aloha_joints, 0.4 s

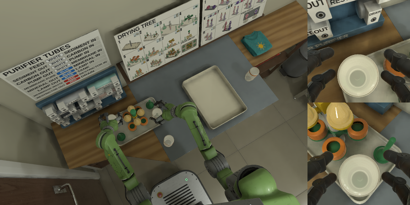R joints -1 -20 73 64 59 -101 82, 588 -72 137, 47 48 -74, 71 -71 0, 71, tips 18 -44 147, 18 43 147, -18 43 146, -18 -43 146. L joints 4 -2 60 57 45 -92 93, 684 168 139, 62 -25 -74, -38 -93 0, 70, tips 18 43 147, 18 -43 146, -18 -43 147, -18 43 146. Torso joints 729. Base. Camera 262 109 1397, 29 -15 -95, -47 -88 -1
[0.076, -0.034, 1.050, 0.998, 0.792, -1.607, 1.620, 0.56, 0.018, 0.043, 0.147, 0.018, -0.043, 0.146, -0.018, -0.043, 0.147, -0.018, 0.043, 0.146, -0.015, -0.354, 1.270, 1.109, 1.036, -1.760, 1.432, 0.56, 0.018, -0.044, 0.147, 0.018, 0.043, 0.147, -0.018, 0.043, 0.146, -0.018, -0.043, 0.146, 0.729, 0.000, 0.000, 0.000]

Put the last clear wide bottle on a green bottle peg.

[0.075, -0.005, 1.127, 0.976, 0.831, -1.713, 1.692, 0.56, 0.018, 0.043, 0.147, 0.018, -0.043, 0.146, -0.018, -0.043, 0.146, -0.018, 0.044, 0.146, -0.006, -0.313, 1.396, 1.062, 1.102, -1.904, 1.556, 0.56, 0.018, -0.044, 0.147, 0.018, 0.044, 0.147, -0.018, 0.043, 0.146, -0.018, -0.043, 0.146, 0.729, 0.000, 0.000, 0.000]
